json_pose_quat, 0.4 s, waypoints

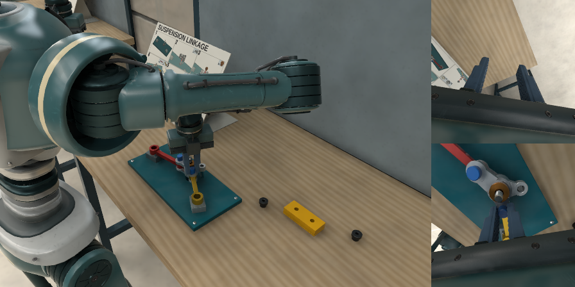R 327 -145 74, 1 0 -100, 79 -61 1, 14. L 329 313 278, 0 0 -100, -57 82 0, 46. Base. Camera -222 -638 687, 65 49 -59, 60 -80 -1
{"right": {"position": [0.327, -0.145, 0.074], "rotation": [0.002, 0.898, 0.441, 0.003], "gripper": 0.014}, "left": {"position": [0.329, 0.313, 0.278], "rotation": [0.000, 0.297, -0.955, 0.000], "gripper": 0.046}, "base": [0.000, 0.000, 0.000]}

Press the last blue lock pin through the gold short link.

{"right": {"position": [0.327, -0.145, 0.071], "rotation": [-0.001, 0.898, 0.441, 0.006], "gripper": 0.028}}
